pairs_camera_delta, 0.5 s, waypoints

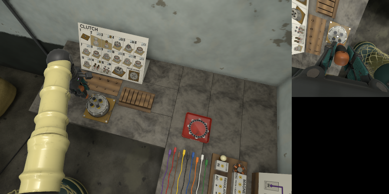R -302 -30 886, 3 43 90, -25 88 -41, 31. Base. Camera 1071, 0 -40 -91

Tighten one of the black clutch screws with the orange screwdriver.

position x=-1 y=+3 z=-2 rotation rx=-0.1 ry=-26.8 rz=-60.0 grip=-31 | base forward=+0 left=+0 turn_left=+0.0
